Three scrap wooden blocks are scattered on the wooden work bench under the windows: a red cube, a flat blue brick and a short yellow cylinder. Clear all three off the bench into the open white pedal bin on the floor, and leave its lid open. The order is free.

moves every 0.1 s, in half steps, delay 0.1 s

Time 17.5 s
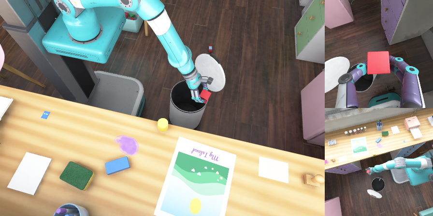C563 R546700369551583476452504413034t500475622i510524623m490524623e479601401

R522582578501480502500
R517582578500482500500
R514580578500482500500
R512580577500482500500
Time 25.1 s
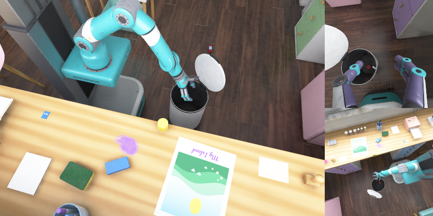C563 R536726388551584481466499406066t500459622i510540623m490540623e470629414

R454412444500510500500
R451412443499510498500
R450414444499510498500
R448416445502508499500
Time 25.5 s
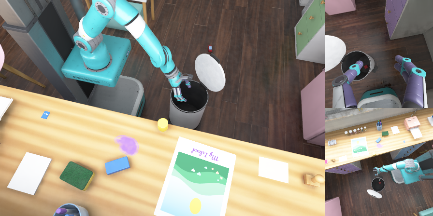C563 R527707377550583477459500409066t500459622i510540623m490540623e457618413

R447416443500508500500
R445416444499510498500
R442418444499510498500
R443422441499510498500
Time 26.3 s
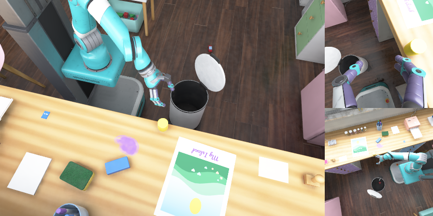C563 R503675352549582470447500415066t500459622i510540623m490540623e434607415

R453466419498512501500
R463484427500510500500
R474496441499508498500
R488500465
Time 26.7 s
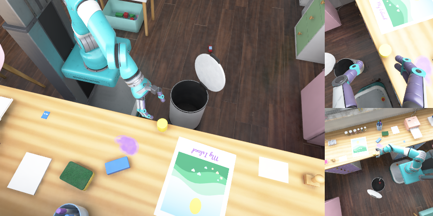C563 R494668337547581466441501419066t500459622i510540623m490540623e432608410

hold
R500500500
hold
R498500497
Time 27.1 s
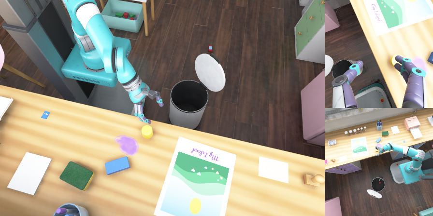C563 R493669334547581465440500420066t500459622i510540623m490540623e433609408

R484498477
R468502454501500502500
R462524446
R468548451t500504500i500496500m500496500
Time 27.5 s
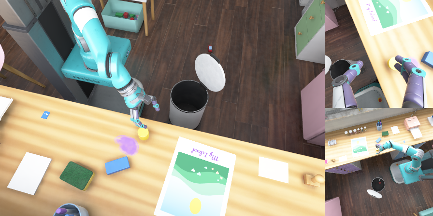C563 R489669327546582465440500420066t500459622i510540623m490540623e432610405

R482562471t500505500i500495500m500495500
R494564487
R501550497i500495500m500499500
R502530499i500495500m500501500
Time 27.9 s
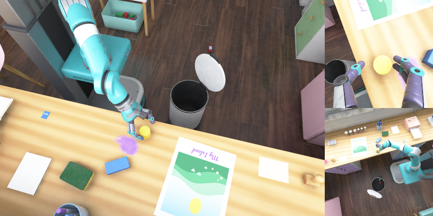C563 R486681322546582466440500420058t500463622i510536623m490536623e433613398

R503514501t500504500i500495500
Rt500504500i500495500
R500500500t500505500i500495500
Rt500505500i500495500
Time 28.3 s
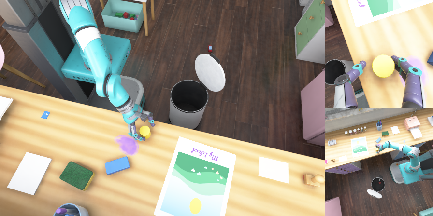C563 R486684322546582465440500420052t500467622i510530623m490537623e434614397

Rt500505500i500495500
R500500500t500505500i500495500
Rt500505500i500494500
Rt500505500i500494500
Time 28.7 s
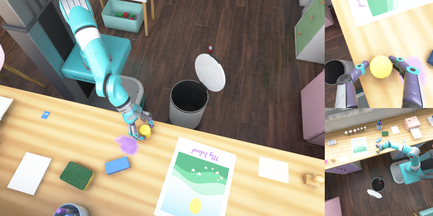C563 R486684322546582465440500420044t500472622i510525623m490537623e434614397

Rt500505500i500494500
R500496500t500505500i500494500
R500472500t500505500i500494500
R500444500t500506500i500494500
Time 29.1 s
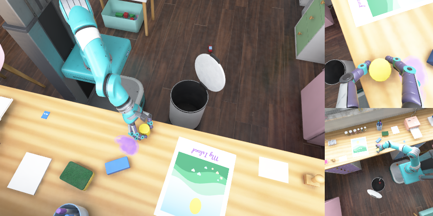C563 R486684322546582465440500420035t500478622i510519624m490537623e434614397

R500420500t500506500i500494500
R500412500t500506500i500494500
R500442500t500506500i500494500
R500478500t500506500i500494500
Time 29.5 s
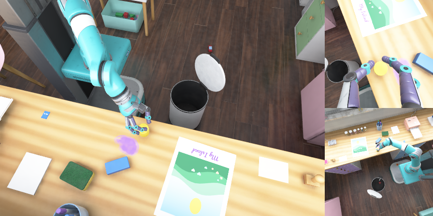C563 R486667322546582465440500420025t500485622i510512624m490537623e432612401

Rt500505500i500494500
Rt500505500i500494500
Rt500505500i500495499
Rt500505500
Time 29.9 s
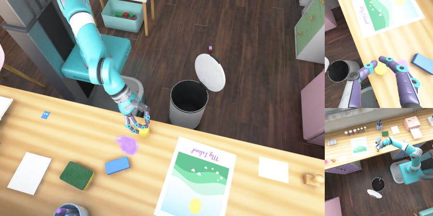C563 R486666322546582465440500420016t500491622i510506624m490537623e432612401

Rt500503499i500496499m500497500
Rt500510495i500491496m500490499
Rt500502500i500499500m500495500
Rm500495500
